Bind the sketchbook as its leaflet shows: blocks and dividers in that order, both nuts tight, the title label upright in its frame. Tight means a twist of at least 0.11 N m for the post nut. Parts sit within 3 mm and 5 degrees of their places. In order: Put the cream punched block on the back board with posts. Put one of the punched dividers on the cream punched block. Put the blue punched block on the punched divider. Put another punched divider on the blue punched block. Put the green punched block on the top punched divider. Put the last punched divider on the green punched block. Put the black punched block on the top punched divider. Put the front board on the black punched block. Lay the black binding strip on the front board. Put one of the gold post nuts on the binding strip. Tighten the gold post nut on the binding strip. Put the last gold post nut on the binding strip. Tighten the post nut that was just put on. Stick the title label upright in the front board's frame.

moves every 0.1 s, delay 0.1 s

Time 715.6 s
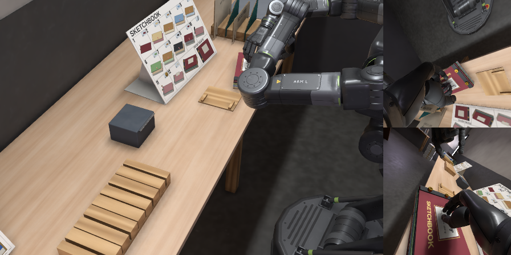C541 R561742616481594472447466422003t515538624i521556625m504556625r488557621l472559609e657698649 L567711583436566540426433491032t515486625i515421625m506456574r490460566l479461559e545693505

R499504490
R500500499
R498495500
R489494501
R481497502
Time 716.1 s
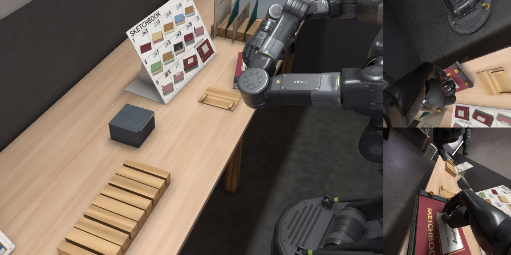C541 R560743611481594472447466422003t515538624i521556625m504556625r488557621l472559609e656698649 L567711583436566540426433491032t515486625i515421625m506456574r490460566l479461559e545693505

R485502501
R494504500
R500500499
R499494500
R490494501
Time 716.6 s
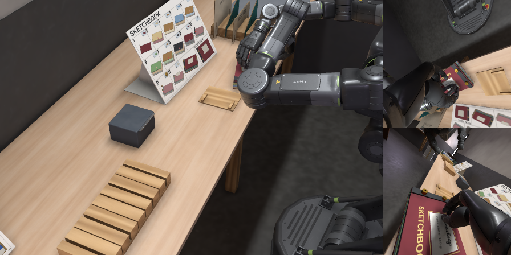C541 R555743612481594472447466422003t515538624i521556625m504556625r488557621l472559609e650699646 L567711583436566540426434491032t515486625i515421625m506456574r490460566l479461559e545693505

R482497502
R485503501
R494506500
R500505499
hold
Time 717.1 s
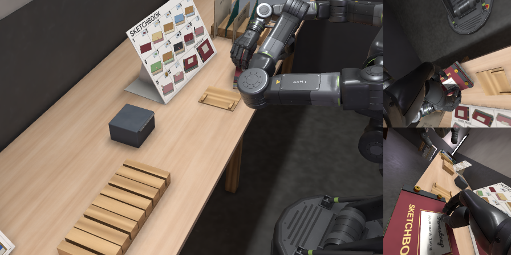C541 R549744613481594472447466422003t516538624i521556625m504556625r488557621l472559609e645699644 L566711583436566540426434491032t515486625i515421625m506456574r490460566l479461559e545693505

hold
Rt500498501
hold
Rt499497501
R501498498
R501493498
R503491495t500497501
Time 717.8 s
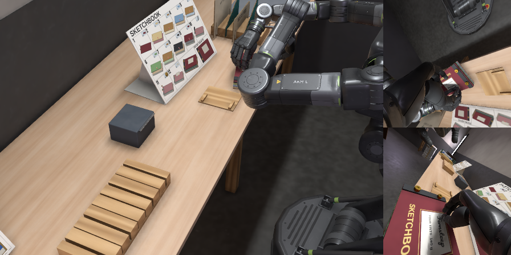C541 R549744613481594472447466422003t515538624i521556625m504556625r488557621l472559609e645699644 L567711583436566540426434491032t515486625i515421625m506456574r490460566l479461559e545693505

R508492489t500499500
R513496484t500501500e512497507
R516498481e513497507
R516499481e513498506
R515499481
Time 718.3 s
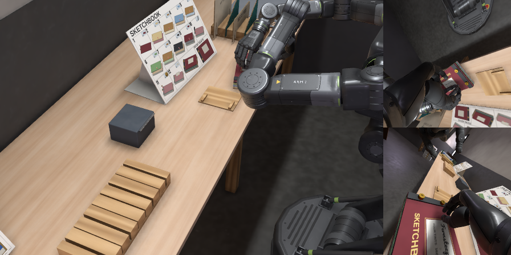C541 R553741607481594472447466422004t515537625i521556625m504556625r488557621l472559609e649697646 L567711583436566540426434491032t515486625i515421625m506456574r490460566l479461559e545693505

R512501485
R507503490
R503505496
R501506498
R501504499
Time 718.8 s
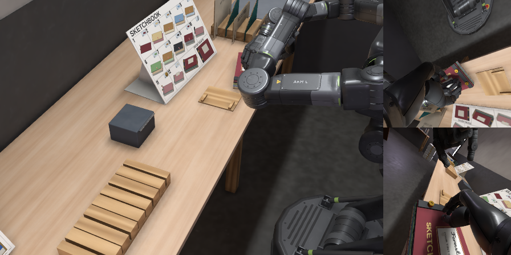C541 R558743601481594472447466422004t515537625i521556625m504556625r488557621l472559609e653698648 L567711583436566540426434491032t515486625i515421625m506456574r490460566l479461559e545693505

hold
R499501499t500499500
R496501500t501499500
R494501502
R492500502t500498500
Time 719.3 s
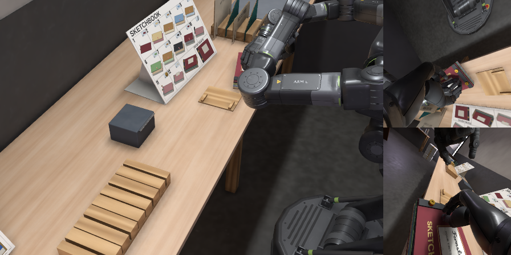C541 R558744602481594472447466422002t516539624i521556625m504556625r488557621l472559609e653699647 L567711583436566540426433491032t515486625i515421625m506456574r490460566l479461559e545693505

R492500502t499497500
R493500502t498496501
R493500503500500500500
R493499503
R492500503t497496501
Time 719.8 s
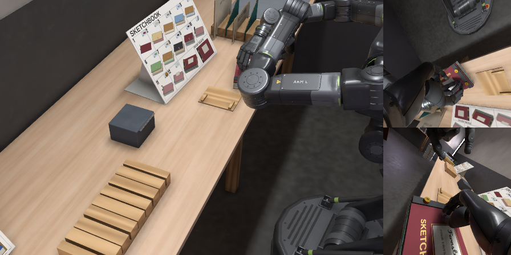C541 R554744603481594472447466422002t516539624i521556625m504556625r488557621l472559609e649699646 L567711583436566540426433491032t515486625i515421625m506456574r490460566l479461559e545693505

R493500502
R493500502t497496501
R493500502
R494500502
Rt497496501
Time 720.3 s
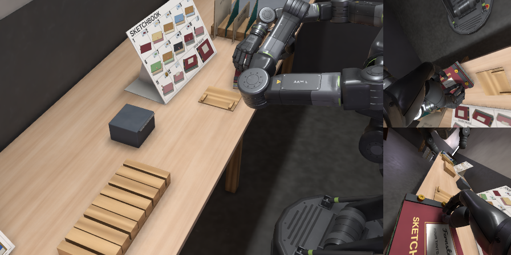C541 R550744605481594471447466422003t516538624i521556625m504556625r488557621l472559609e646700644 L567711583436566540426433491032t515486625i515421625m506456574r490460566l479461559e545693505

R499498500
R500494500
R500490499t498496501
R501488499t501500500e500492503
R501490499t502502499
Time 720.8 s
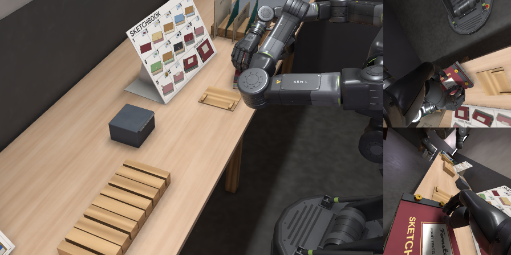C541 R549742605481594472447466422007t513534625i521556625m504556625r488557621l472559609e645699644 L567711583436566540426434491032t515486625i515421625m506456574r490460566l479461559e545693505

R501494499t502503499
hold
hold
hold
R501491502t500495500i500506500m500506500r500505500l500506500 L508510503t500498500i500501500
R503483505t500497500i500504500m500504500r500503500l500503500 L515521508t501493499i501505500m500500499r500500499
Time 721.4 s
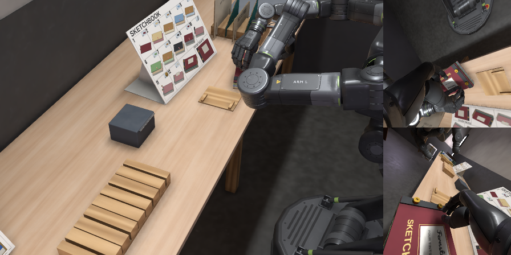C541 R549740605481594472447466422004t515537624i521556625m504556625r488557621l472559609e645697645 L567711583436566540426434491032t515486625i515421625m506456574r490460566l479461559e545693505

R506477512t500492500i500508500m500508500r500507500l500508500 L519526510t500496500i500502500m499500500
R508476518t500498500i500502500m500502500r500502500l500502500 L518525510t500493500i500507500
R509476523t500493500i500507500m500507500r500507500l500507500 L518526510t500491500i500510500m500500501e505504508
R510479525t500498500i500502500m500502500r500502500l500502500 L518526509t500497499i500504499m501500500e504501508
R510480525t500493500i500507500m500507500r500507500l500507500 L518526509t500499500i500502500e506506509
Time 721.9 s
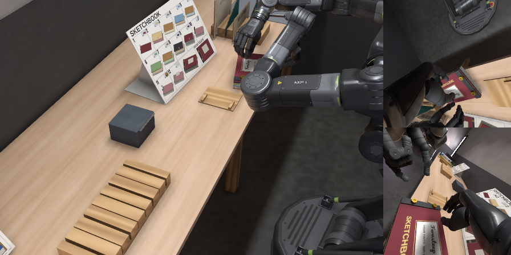C541 R552729613481594472447466422019t515530624i521564625m504564625r488564621l472566609e648692647 L575724589436566540426433491020t515477625i515428626m506456574r490460566l479461559e549698510

R510481526t500498500i500502500m500502500r500502500l501502500 L518527509t500496500i500505500
R510480526t500493500i500507500m500507500r500507500l501507500 L517525509t500490500i500510500
R511480526t501489500i500511500m500510500r500510500l500510500e506488505 L514524507t500495500i500505500
R511480525m500510500r500510500e505487504 L510523505t500496500i500505500
R510481524t500493500l500506500 L504522503t500497500i501505500
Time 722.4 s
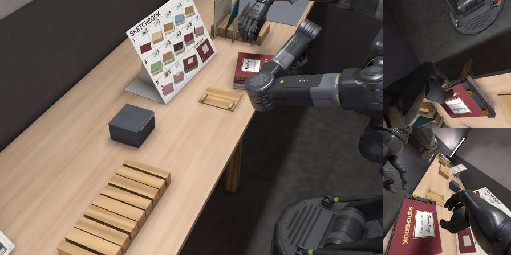C541 R557720627481594472447466422038t515521624i521574625m504573625r488574622l473576610e652687650 L584738594436566540426433491007t515469624i515438625m507456574r490460566l479461559e553704515

R508483520 L500520502t500496500
R506488515t500499500 L498520501t500496500i501504500
R503492508 L496516501t500499500i500501500
L495514501t500495498i500505498
R501498499 L494509501t500498500i500501500
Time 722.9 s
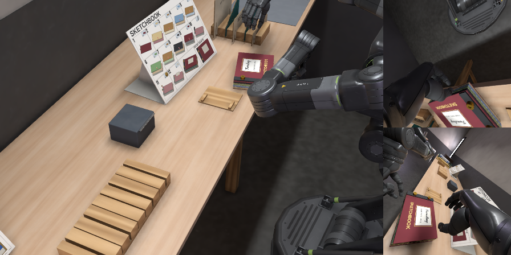C541 R561713637481594472447466422050t515514624i521579625m504579625r488580622l473582610e654684651 L584749596436566540426434491000t515465624i516443626m507456574r490460566l479461559e555709514

L493503501t500497499i500503499
L492499502t500493498i501507498m500500498r500500498l500500498
L492499503t501488496i502513495m500500497r500500497
L492499503m500500497r500500497l501500497
L491499503t501492497m500500497r500500497
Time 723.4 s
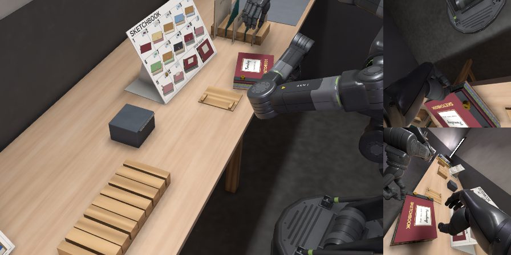C541 R561712637481594472447466422050t515514624i521579625m504579625r488580622l473582610e654683651 L580751597436566540426434491000t516458622i517449624m507456572r490460564l479461558e555709513

L490499503m500500497r500500497l501499498
L490499502t504505502i500499500m499501503r500500504l501500503
L491499502t504505503r500500504
L491499503t505506503
L491499503
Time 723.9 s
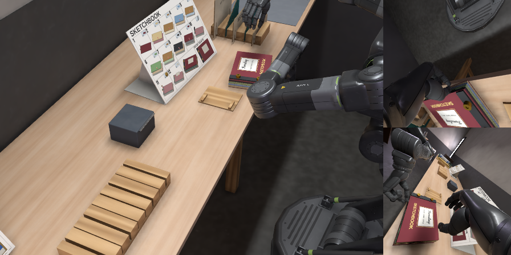C541 R561712637481594472447466422050t515514624i521579625m504579625r488580622l473582610e654683651 L576751599436566540426434491000t514459623i517445625m506456573r490460565l478461559e554709513

L491499503t502506502
L493499501
L497498500t499506501
L504496497
L511493494t498507501i499498500
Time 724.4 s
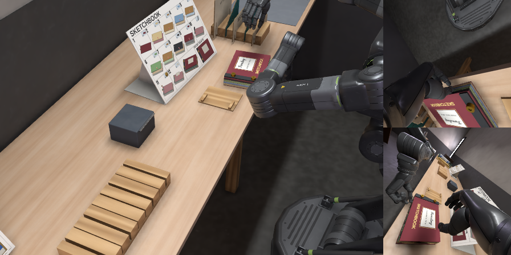C541 R561713637481594472447466422050t515514624i521579625m504579625r488580622l473582610e654683651 L573751600436566540426434491000t518461625i517445625m506456574r490460566l478461559e554708513

L515489490t498504500
L515485488t498501499i499497500
L510477484t499501499i499495500
L507469480t499500499i499496500
L505466479t500505500i499493500
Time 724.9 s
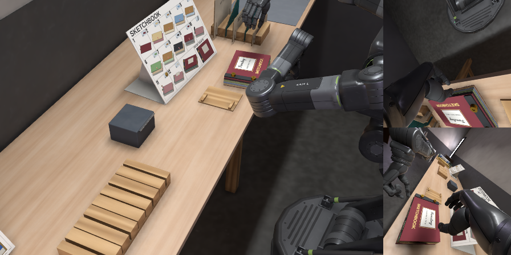C541 R561712637481594472447466422050t515514624i521579625m504579625r488580622l473582610e654683651 L579745596436565540426433491003t515467624i516442625m506456575r490460566l479461559e553707512

L505465478t500502500i500496500e490483496
L505466478t500507500i499492500e491482496
L505467479t500503500i500497500
L504467480t500507500i500493500
L504471481t500508500i500492500
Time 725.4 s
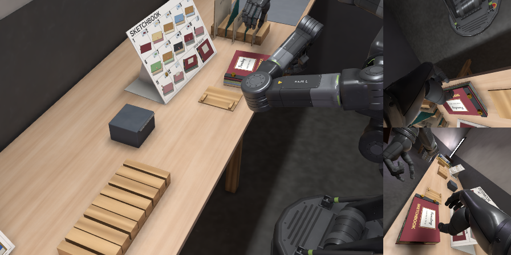C541 R561712637481594472447466422050t515514624i521579625m504579625r488580622l473582610e654683651 L581727585436565541426433491013t515473624i515433625m506456575r490460566l479461559e548699509

L503479487
L502490494t500504500
hold
L500498499
hold
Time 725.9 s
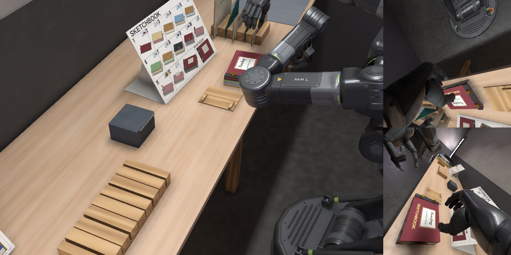C541 R561713637481594472447466422050t515514624i521579625m504579625r488580622l473582610e654683651 L583719580436566540426434491025t515481624i515425625m506456575r490460566l479461559e547695509

L500499498
hold
hold
hold
hold
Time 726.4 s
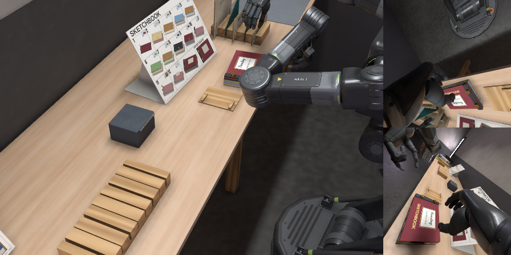C541 R561713637481594472447466422050t515514624i521579625m504579625r488580622l473582610e654683651 L582719580436566540426433491025t515481624i515425625m506456575r490460566l479461559e547694509

hold
hold
hold
hold
hold
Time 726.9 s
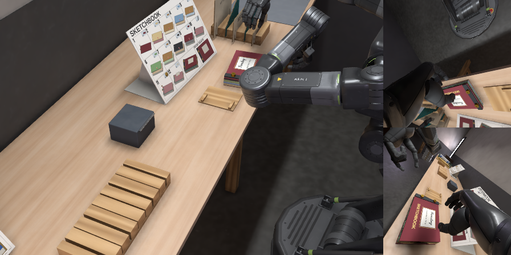C541 R561713637481594472447466422050t515514624i521579625m504579625r488580622l473582610e654683651 L582719580436566540426433491025t515481624i515425625m506456575r490460566l479461559e547694509

done
